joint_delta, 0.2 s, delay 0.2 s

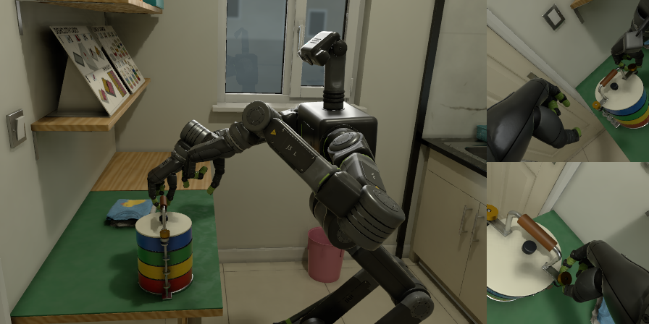R joints 75 2 -65 86 37 -90 54, 530 97 201, 0 0 -100, 97 26 0, 6, tips 5 32 125, 24 60 125, 7 45 70, -10 42 62, -22 41 56. L joints 62 78 -28 127 76 -77 34, 427 313 340, 20 -4 -98, -96 20 -21, 26, tips 15 -18 124, 15 -75 125, 6 -44 74, -10 -40 66, -21 -39 60. Torso joints 270. Base. Camera 432 1233 700, -11 -94 -31, -99 11 3

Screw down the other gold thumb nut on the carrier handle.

R500500500500500499500494t513510497i494492497m500500500l500500500 L500500500500500500500499t500500500i500499500m500500499l500500500 B500500500
